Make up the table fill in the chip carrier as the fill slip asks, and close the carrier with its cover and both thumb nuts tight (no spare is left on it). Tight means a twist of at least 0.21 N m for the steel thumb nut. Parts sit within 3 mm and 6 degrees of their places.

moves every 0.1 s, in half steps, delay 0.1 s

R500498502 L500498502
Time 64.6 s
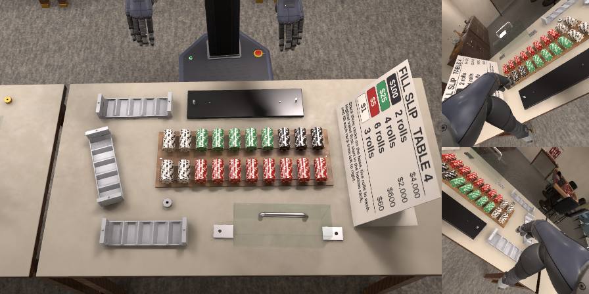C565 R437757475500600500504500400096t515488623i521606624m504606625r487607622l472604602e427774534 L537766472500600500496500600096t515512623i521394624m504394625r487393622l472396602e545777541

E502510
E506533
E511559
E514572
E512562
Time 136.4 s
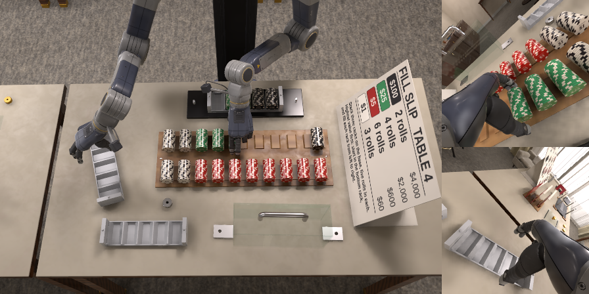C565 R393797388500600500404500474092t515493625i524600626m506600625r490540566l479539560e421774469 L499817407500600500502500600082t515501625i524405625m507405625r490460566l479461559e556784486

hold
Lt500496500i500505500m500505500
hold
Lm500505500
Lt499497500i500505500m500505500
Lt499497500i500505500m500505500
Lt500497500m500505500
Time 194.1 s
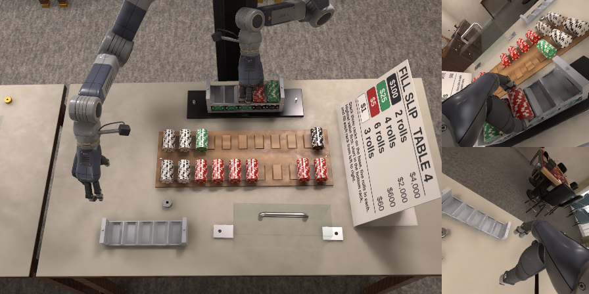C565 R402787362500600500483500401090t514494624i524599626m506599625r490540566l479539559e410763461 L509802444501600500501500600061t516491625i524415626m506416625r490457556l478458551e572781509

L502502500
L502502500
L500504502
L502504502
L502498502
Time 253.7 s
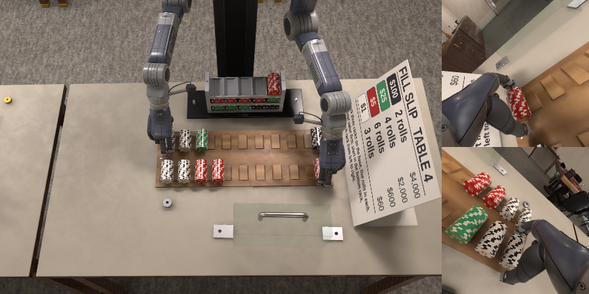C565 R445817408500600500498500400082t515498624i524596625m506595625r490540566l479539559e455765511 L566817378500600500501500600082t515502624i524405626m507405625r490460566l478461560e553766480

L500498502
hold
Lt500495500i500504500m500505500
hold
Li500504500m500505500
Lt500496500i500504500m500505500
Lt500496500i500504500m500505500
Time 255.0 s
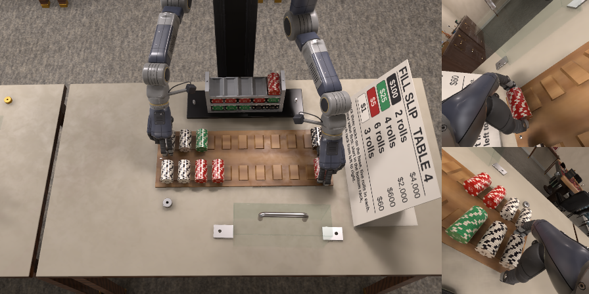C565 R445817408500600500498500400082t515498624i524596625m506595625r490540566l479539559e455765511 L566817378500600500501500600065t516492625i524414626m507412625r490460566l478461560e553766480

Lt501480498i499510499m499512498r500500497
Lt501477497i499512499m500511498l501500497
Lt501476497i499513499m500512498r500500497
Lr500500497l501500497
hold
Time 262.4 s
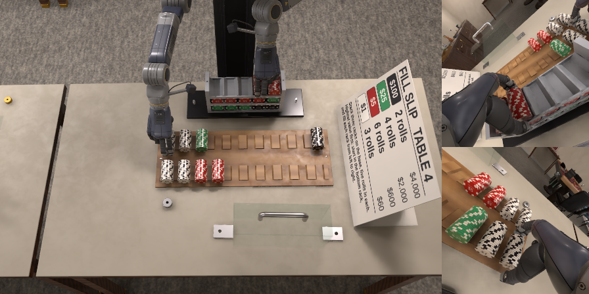C565 R445817408500600500498500400082t515498624i524596625m506595625r490540566l479539559e455765511 L520793443500600500501500600078t515499625i524407625m507407625r490459558l478459552e578756523

Lr500501504l500501503
Lr500500503l500499504
Lr500500502l501501504
Lr500500502l501501504
Lr500500502
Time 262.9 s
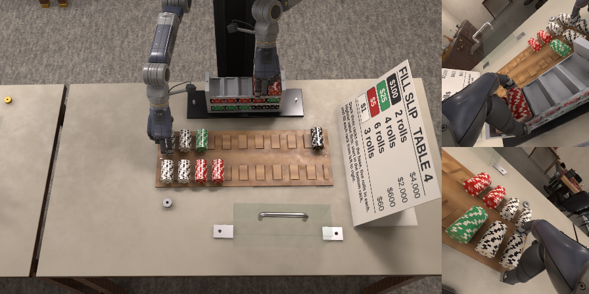C565 R445817408500600500498500400082t515498624i524596625m506595625r490540566l479539559e455765511 L520793443500600500501500600082t515502624i523405625m507405625r490460563l479461559e578756523

Lr500500502
Lr500500502
Rt500507500i500494500m500495500 L500494502
L502488502
Rt500507500i500495500m500495500 L500478502
Rt500506500i500494500m500495500 L500468502
Rt499506500i500494500m500495500 L500458500
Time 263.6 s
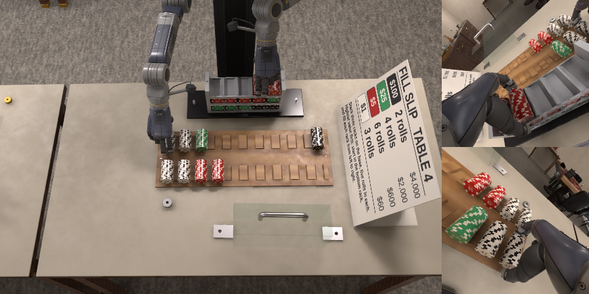C565 R445817408500600500498500400069t516505624i524590625m506590625r490540566l479539559e455765511 L520789444500600500501500600082t515502624i523405625m507405625r490460565l479461559e577756522

Rt499506500i500499500m500500501 L502448500
Rt500502500i500499500m501500500 L502442490
Rt501510500i500495500m500496500r500500499l500500499 L503442472
Rt501518499i499489500m500490499r500500497l500500497 L505452450
Rt502524497i499486499m500488498 L506470432
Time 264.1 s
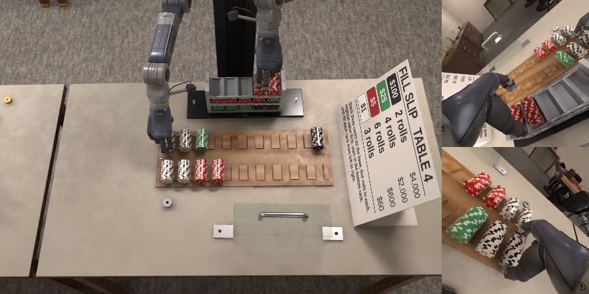C565 R445817408500600500498500400062t515510624i524587625m506587625r490540565l479539559e455765511 L521775439499600500501500600082t515502624i523405625m507405625r490460565l479461559e569763512

Rr500500497l501501497 L508482424500502500500
Rt502524497i499486499m500488498r500500497l501501498 L508486424
Rl501501498 L508486424
Rr500500497l500500498 L510484422
L512484422
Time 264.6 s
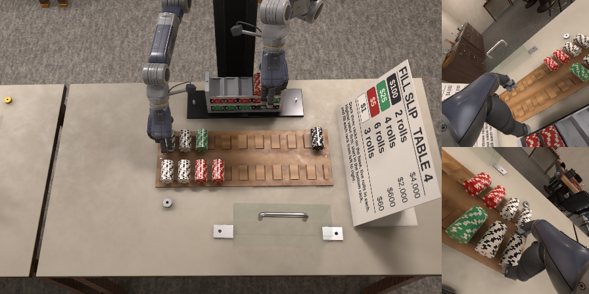C565 R445817408500600500498500400061t515510624i524585625m507586625r490540561l479541555e455765511 L523770417500600500502500600082t515502624i523405625m507405625r490460565l479461559e557767493

Rt502525496r500501497l500500498 L510484422498502500500
L508484424
L510484424
Rr500501498l500501498 L510484424
L508486422
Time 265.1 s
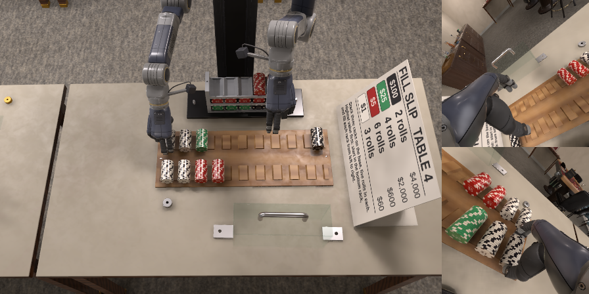C565 R445817408500600500498500400060t515510624i524585625m507586625r490541558l479541552e455765511 L525766395500600500504500600082t515502624i523405625m507405625r490460565l479461559e550765473

L508488422
Rr499501499 L508488422500502500500
L508490422
L506492422
L506494422
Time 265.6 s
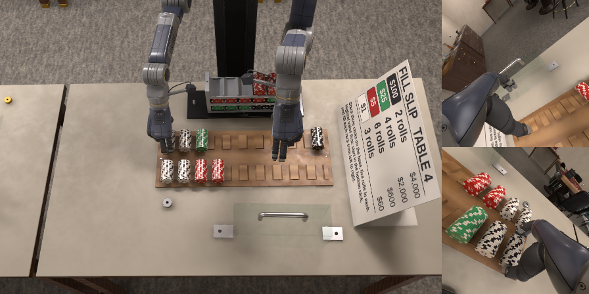C565 R445817408500600500498500400060t515510624i524585625m507586625r490542556l478542551e455765511 L527763373500600501505499600082t515502624i523405625m507405625r490460565l479461559e547758456

L506496424
L504498424
L504500422
L504502422
L502504426
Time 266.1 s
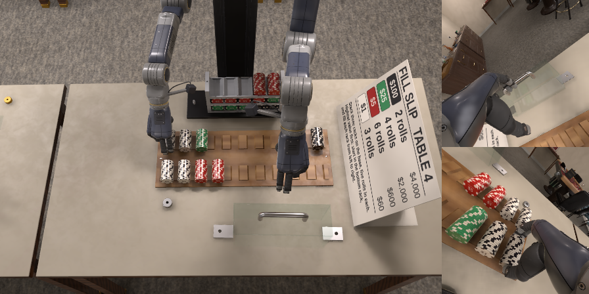C565 R445817408500600500498500400060t515510624i524585625m507586625r490542556l478542551e455765511 L528763351500600501504499600082t515502624i523405625m507405625r490460565l479461559e546747441

L500504434
L501502444
L501502454
L501502462
L501502474
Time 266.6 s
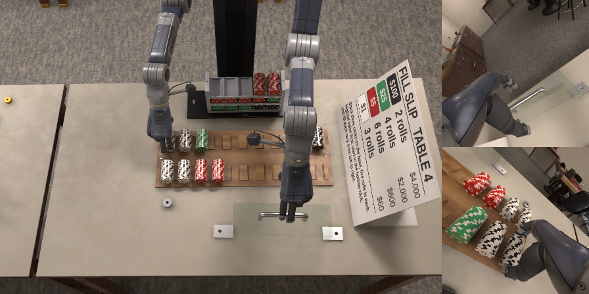C565 R445817408500600500498500400060t515510624i524585625m507586625r490542556l478542551e455765511 L528764334500600501504499600082t515502624i523405625m507405625r490460565l479461559e545737431

L502500484
L502498492
hold
hold
L500500504
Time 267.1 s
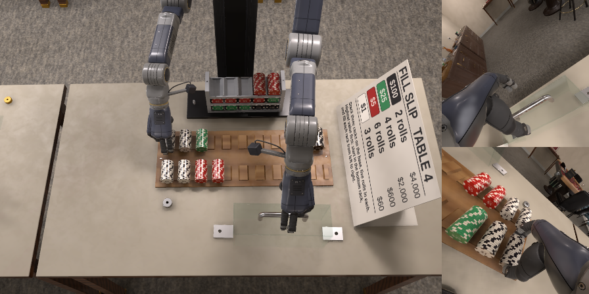C565 R445817408500600500498500400060t515510624i524585625m507586625r490542556l478542551e455765511 L529764330500600500504500600082t515502624i523405625m507405625r490460565l479461559e545734430

hold
hold
hold
R502498502
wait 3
R500490502
R500480502
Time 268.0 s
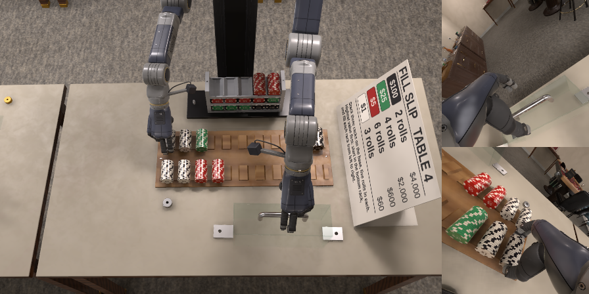C565 R445817408500600500498500400060t515510624i524585625m507586625r490542556l478542551e455765511 L529764330500600500504500600082t515502624i523405625m507405625r490460565l479461559e545735430

R500468502
R502456502
R502442502
R500430502
R500422502
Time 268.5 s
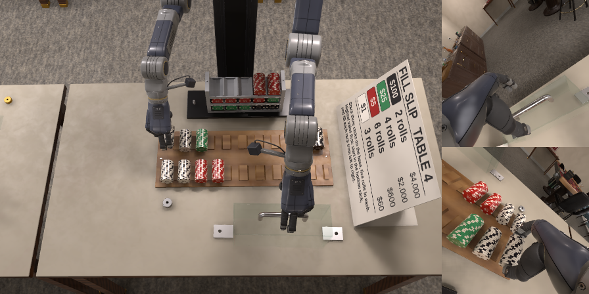C565 R445806408500600500498500400060t516510624i524585625m507586625r490542556l478542551e455765510 L529764330500600500504500600082t515502624i523405625m507405625r490460565l479461559e545735430

R500416500
R500416502
R504416506
R522424515
R541436525
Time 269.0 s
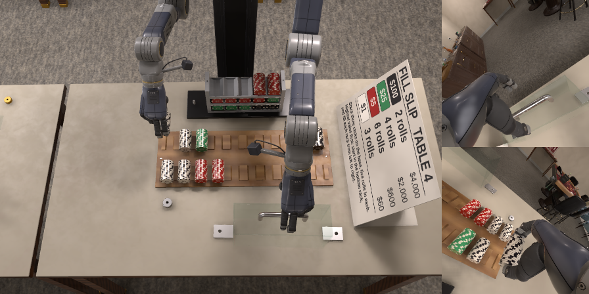C565 R446783409500600500498500400060t516510624i524585625m507586625r490542556l478542551e452766504 L529764330500600500504500600082t515502624i523405625m507405625r490460565l479461559e545735430

R557460535
R569482540
R575496544
R575498544
R573498542
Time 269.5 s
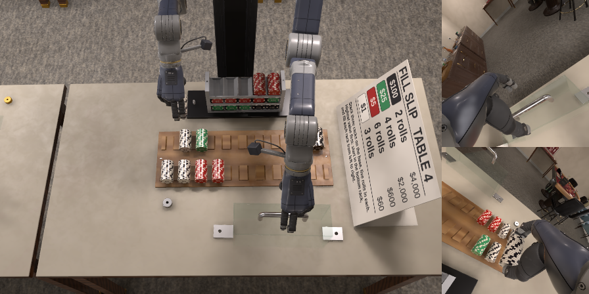C565 R463776419500600500498500400060t516510624i524585625m507586625r490542556l478542551e451765512 L529764330500600500504500600082t515502624i523405625m507405625r490460565l479461559e545735430

R573500540
R573500542
R573498544
R573498544
R573498542
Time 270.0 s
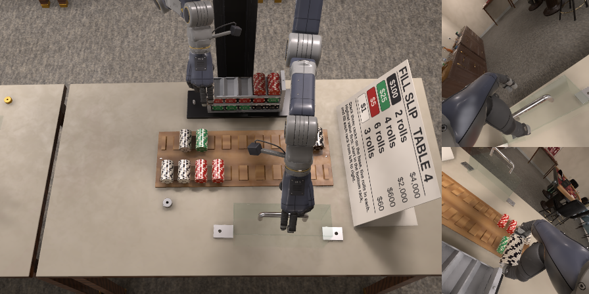C565 R483776430500600500498500400060t516510624i524585625m507586625r490542556l478542551e446764513 L529764330500600500504500600082t515502624i523405625m507405625r490460565l479461559e545734430

R573498542
R573500542
R573502542
R569506538
R547524529
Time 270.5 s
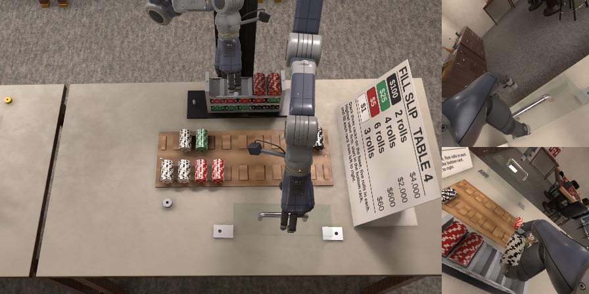C565 R504777441500600499498499400060t516510624i524585625m507586625r490542556l478542551e445767498 L529764330500600500504500600082t515502624i523405625m507405625r490460565l479461559e545734430

R524544517
R510546510
R500536504
R498524502
R500514502
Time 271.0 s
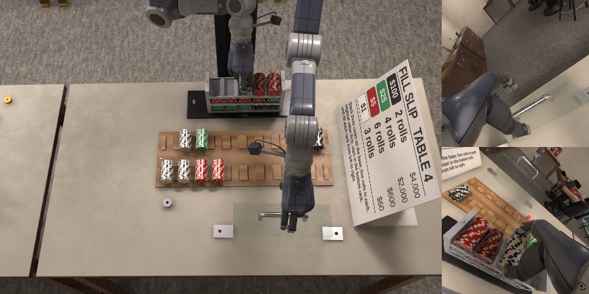C565 R509787444500600500498500400060t516510624i524585625m507586625r490542556l478542551e444766503 L529764330500600500504500600082t515502624i523405625m507405625r490460565l479461559e545735430

hold
R500500502
hold
hold
hold
R498500502
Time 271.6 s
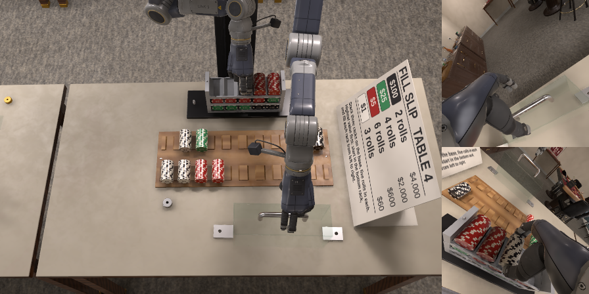C565 R509789444500600500498500400060t516510624i524585625m507586625r490542556l478542551e443766504 L529764330500600500504500600082t515502624i523405625m507405625r490460565l479461559e545734430

R498502502
R500504502
R500504504
Rt503524496m499489499r500501500
R500502502
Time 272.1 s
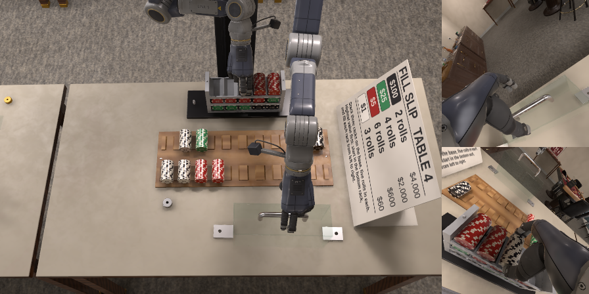C565 R509790444500600500498500400060t516510624i524585625m507586625r490542556l478542551e443766505 L529764330500600500504500600082t515502624i523405625m507405625r490460565l479461559e545735430

R500504502
R498504502
R498502502t500524496
R500502502
R500502502
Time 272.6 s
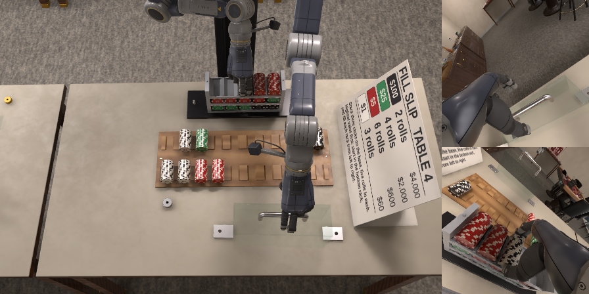C565 R508791444500600500498500400060t516510624i524585625m506585626r490543556l478542551e443766506 L529764330500600500504500600082t515502624i523405625m507405625r490460565l479461559e545734430

R500504502
R500504502
R500504502
hold
R500502504
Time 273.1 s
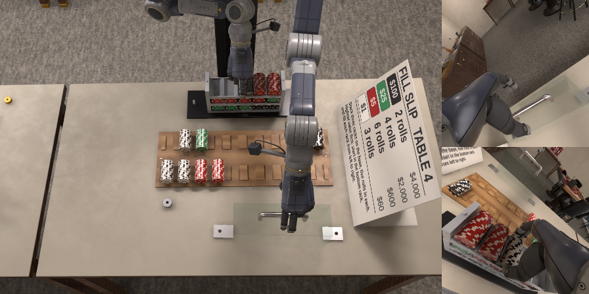C565 R509792444500600500498500400060t516510624i524585625m506585626r490543556l478542551e443765507 L529764330500600500504500600082t515502624i523405625m507405625r490460565l479461559e545734430

hold
R500498502
hold
hold
hold
hold
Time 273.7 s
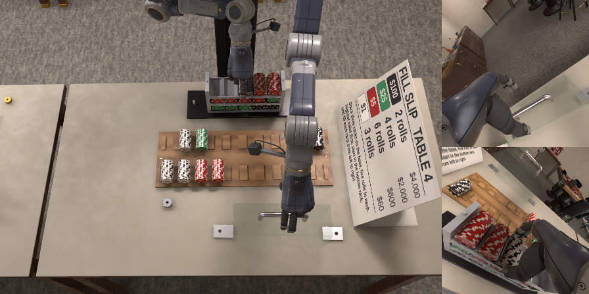C565 R509792444500600500498500400060t516510624i524585625m506586626r490543556l478542551e443765507 L529764330500600500504500600082t515502624i523405625m507405625r490460565l479461559e545734430

hold
Rt500520498i500490500m500491499
Rt500507500i500496500m500497500
Rt500499500i500501500m500501500
Rt500498500i500502500m500502500
Rt500498500i500503500m500503500
Rt500497500i500504500m500504500
R498500502t500489500i500510500m500510500r500500503l500499501
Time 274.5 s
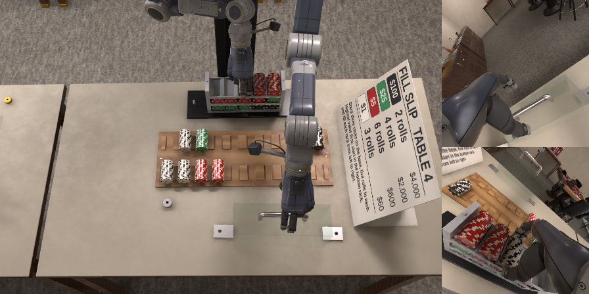C565 R509792444500600500498500400066t516507624i524588625m506588626r490543556l478542551e443765507 L529764330500600500504500600082t515502624i523405625m507405625r490460565l479461559e545734430

Rt500491500i500507500m500507500r500499504l500498505
Rm500504500r500496505l500499504
Rr500498506l500500505
Rt499500500i500499500r500500504l501499504
Rr500501503l501499504
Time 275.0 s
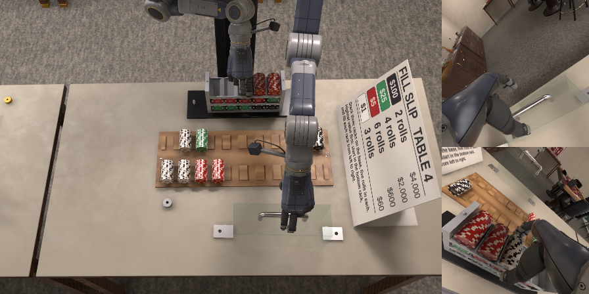C565 R508792444500600500498500400083t516498624i524596625m506596626r490540563l478540556e443765507 L529764330500600500504500600082t515502624i523405625m507405625r490460565l479461559e545734430

Rr500500502
hold
Rr500499501
hold
R500492502r500500501
R500482504
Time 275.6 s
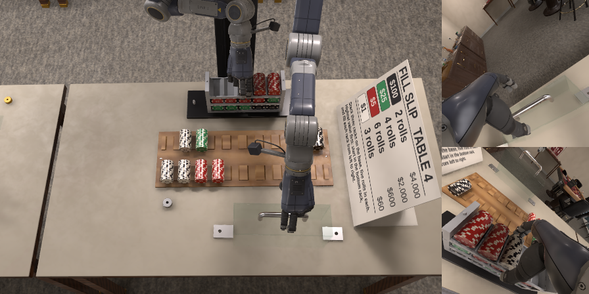C565 R508792444500600500498500400082t515498624i524595625m506596626r490540566l479539559e443765507 L529764330500600500504500600082t515502624i523405625m507405625r490460565l479461559e545734430

R500470504
R502460502
R498448500
R492440498
R472456485
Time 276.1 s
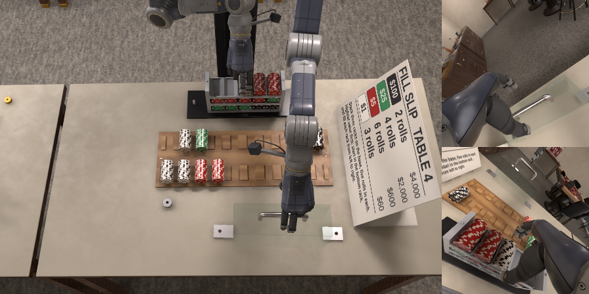C565 R508780444500600500498500400082t515498624i524595625m506596626r490540566l479539559e445767498 L529764330500600500504500600082t515502624i523405625m507405625r490460565l479461559e545734430

R449478465
R437494456
R431502454
R431506454
R433506454
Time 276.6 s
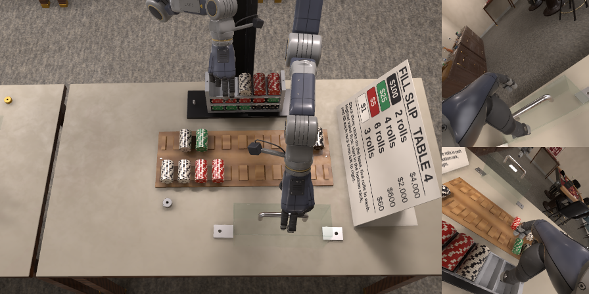C565 R491778432500600500498500400082t515498624i524595625m506596626r490540566l479539559e445765509 L529764330500600500504500600082t515502624i523405625m507405625r490460565l479461559e545735430

R435506454
R435508454
R435508452
R435506452498500502500
R435506454
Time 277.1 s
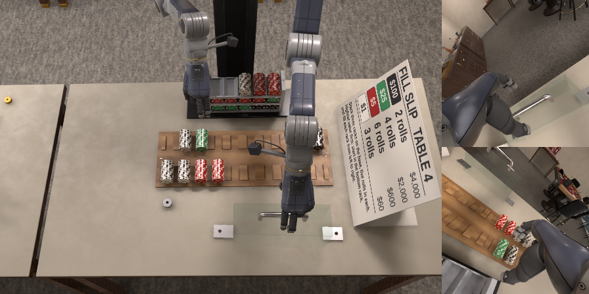C565 R473780418500600500498500400082t515498624i524595625m506596626r490540566l479539559e449765509 L529764330500600500504500600082t515502624i523405625m507405625r490460565l479461559e545734430

R435508454
R441522459
R449540467
R470560481
R488574494
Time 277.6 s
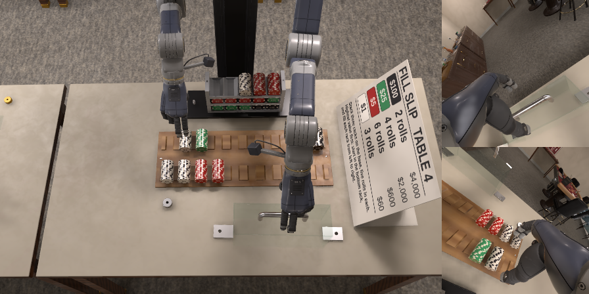C565 R459789408500600500498500400082t515498624i524595625m506596626r490540566l479539559e451766506 L529764330500600500504500600082t515502624i523405625m507405625r490460565l479461559e545735430

R498580504
R500580504
R500574502
R500564502
R500548502
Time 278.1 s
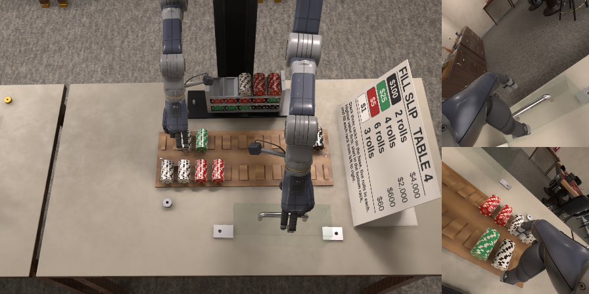C565 R458810408499600500498500400082t515498624i524595625m506596626r490540566l479539559e452765512 L529764330500600500504500600082t515502624i523405625m507405625r490460565l479461559e545735430

R500536502
R500526502
R500516502
R500506502
R500502502
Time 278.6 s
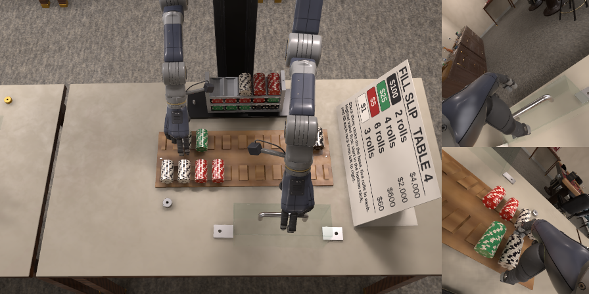C565 R458817408499600500498500400082t515498624i524595625m506596626r490540566l479539559e453765512 L529764330500600500504500600082t515502624i523405625m507405625r490460565l479461559e545735430

hold
hold
Rt500504500i500496500m500498499
Rt500506500i500495500m500496499
Ri500495500m500495500
Rt500505500i500495500m500495500
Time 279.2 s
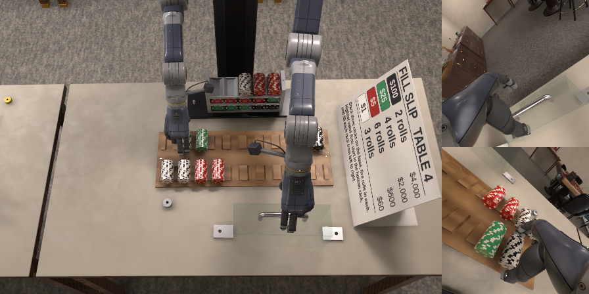C565 R458817408499600500498500400073t515503624i524590625m506592625r490540566l479539559e453765512 L529764330500600500504500600082t515502624i523405625m507405625r490460565l479461559e545735430

Rt500505500i500495500m500495500
Rt500505500i500495500m500495500
Rt500505500i499500500m500495500
Rt500505500i500501500m500495500
Rt500503500i500498500m500499500
Rt501512500i500492500m500495500r500500498l500500499
Rt501521498i499488500m500490499r500500497l500500497
Rt501524497i499488499m500488498l501500497
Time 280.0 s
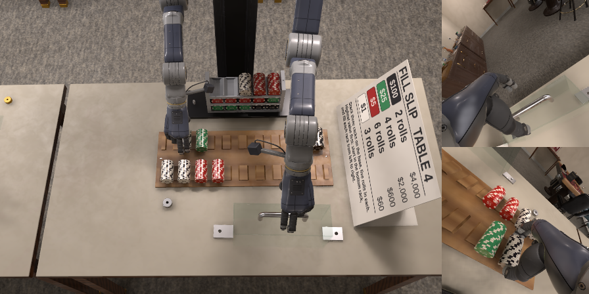C565 R458817408499600500498500400062t515509624i524586625m506586625r490540565l479539559e453765512 L529764330500600500504500600082t515502624i523405625m507405625r490460565l479461559e545735430

Rt501525497i499487499m500487498r500500497
Rr500500497l501501498
Rl500500498
Rr500500497l500500498
Rl500500498
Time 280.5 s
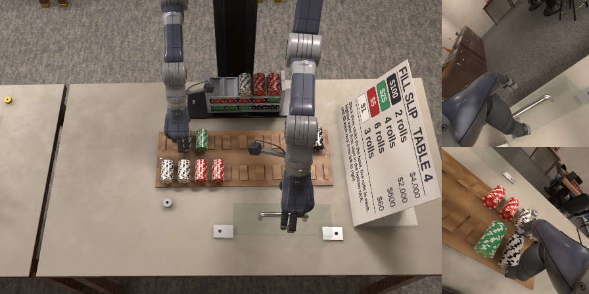C565 R458817408499600500498500400060t515510624i524585625m506585625r490540560l479539554e453765512 L529764330500600500504500600082t515502624i523405625m507405625r490460565l479461559e545735430

R500498502
R500490502r500501497l500501498
R500482502
R500470502
R502456502
R502444502t502525497r500501499l500501499
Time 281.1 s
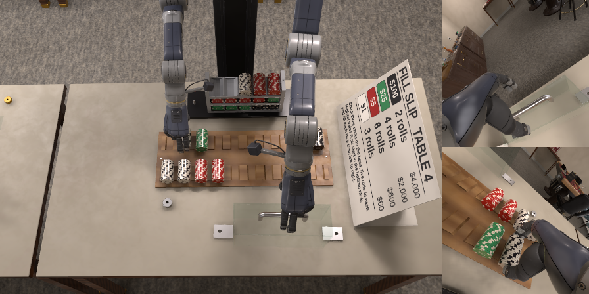C565 R458812408499600500498500400060t515510625i524585625m506585625r490541557l479540552e452765512 L529764330500600500504500600082t515502624i523405625m507405625r490460565l479461559e545735430

R500434500
R500424500
R500416502r499501499
R502416504
R504418506
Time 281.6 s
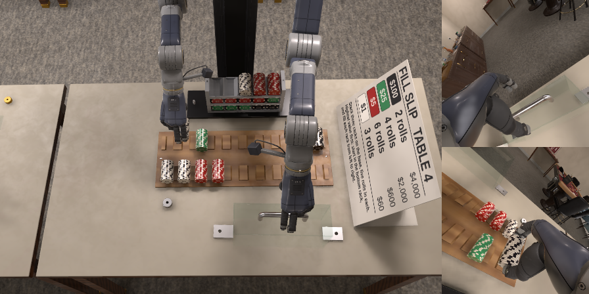C565 R458792408499600499498499400060t515510625i524585625m506585625r490542556l478541551e451766507 L529764330500600500504500600082t515502624i523405625m507405625r490460565l479461559e545735430

R514424518
R529434529
R545458543
R557480553
R561494559502498498500
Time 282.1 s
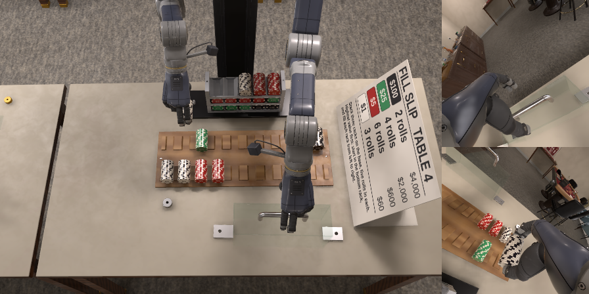C565 R466777415499600499498499400060t515510625i524585625m507585625r490542556l478541551e449766507 L529764330500600500504500600082t515502624i523405625m507405625r490460565l479461559e545735430

R561498558
R559498559500500500500
R559498559
R559498559
R559498559
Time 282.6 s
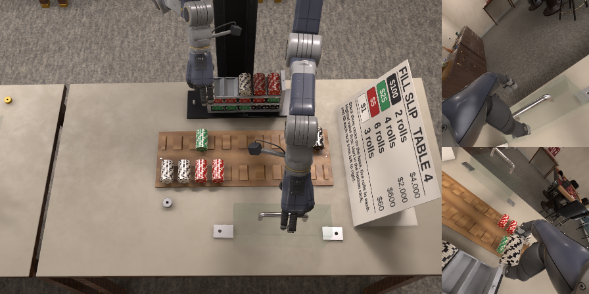C565 R483776430500600499498499400060t515510625i524585625m507585625r490542556l478541551e445764515 L529764330500600500504500600082t515502624i523405625m507405625r490460565l479461559e545734430

R559502559e490500500
R557508557
R541524541
R523542523
R508546510
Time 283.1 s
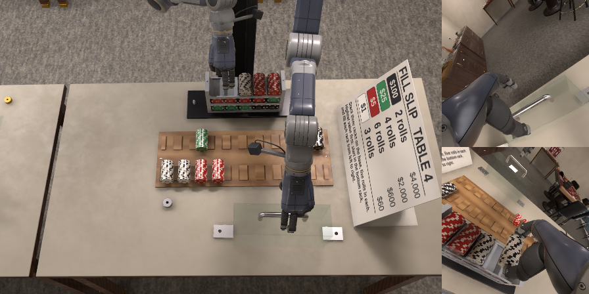C565 R496780443500600500498500400060t515510625i524585625m507585625r490542556l478541551e442763517 L529764330500600500504500600082t515502624i523405625m507405625r490460565l479461559e545734430

R502538504
R500526502
R500516502
hold
R500500502
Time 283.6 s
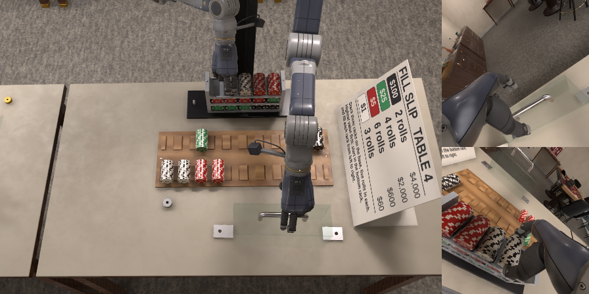C565 R497788444500600500499500400060t515510625i524585625m507585625r490542556l478541551e442761521 L529764330500600500504500600082t515502624i523405625m507405625r490460565l479461559e545734430

hold
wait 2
R500500502
R500502502
R500504502
R500504502
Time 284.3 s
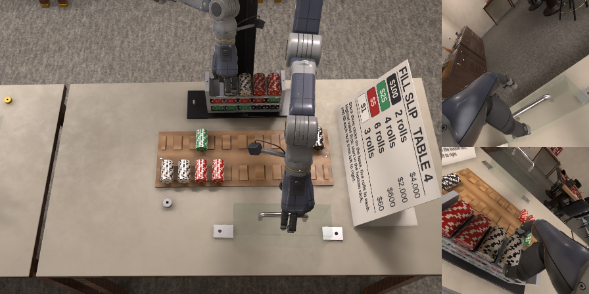C565 R497789444500600500499500400060t515510625i524585625m507585625r490542556l478541551e442761522 L529764330500600500504500600082t515502624i523405625m507405625r490460565l479461559e545734430

R500504502
R500502502
R500502502
R500502502
R500504502
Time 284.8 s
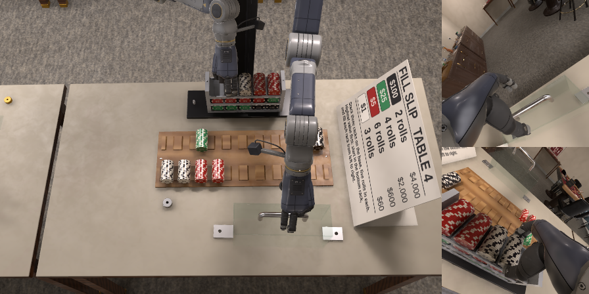C565 R497791444500600500499500400060t515510625i524585625m507585625r490542556l478541551e442761522 L529764330500600500504500600082t515502624i523405625m507405625r490460565l479461559e545734430

R500504502
R500504504
R500502504
R500502502
R500504502
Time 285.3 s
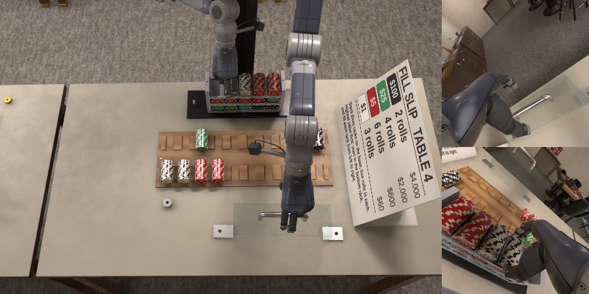C565 R497792444500600500499500400060t515510625i524585625m507585625r490542556l478541551e441760523 L529764330500600500504500600082t515502624i523405625m507405625r490460565l479461559e545734430

R500504502
R500498502
hold
hold
hold
hold
